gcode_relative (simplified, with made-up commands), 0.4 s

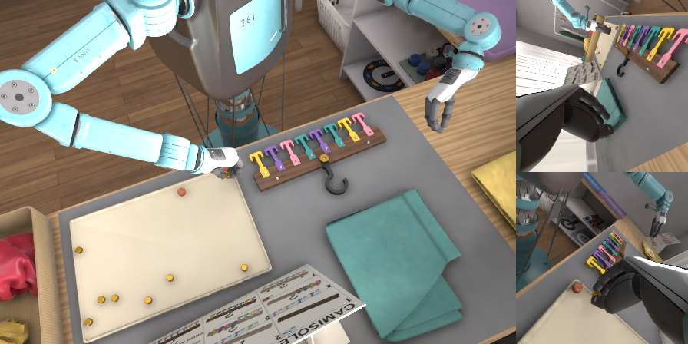R 264 -307 56, 0 0 -100, 47 88 0, 7, tips 15 36 124, 24 58 125, 6 58 125. L 634 97 147, 44 -25 -86, 34 94 -10, 10, tips 15 -34 124, 21 -59 125, 4 -59 125. Base. Camera 651 -587 880, -34 35 -87, 77 63 -5

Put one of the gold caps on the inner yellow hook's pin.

T1 G91 G1 X20.8 Y37.2 Z11.4 A0.0 B0.0 C0.0 S0.0
T2 G91 G1 X0.0 Y0.0 Z0.0 A0.0 B0.0 C0.0 S10.5
